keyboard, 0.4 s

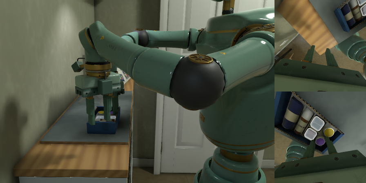R -97 300 818, 4 100 6, -75 -1 66, 36. L -100 232 568, 0 100 0, 78 0 63, 37. Base. Camera 349, 0 26 96, 100 -1 0

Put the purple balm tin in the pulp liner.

R> a1 r8
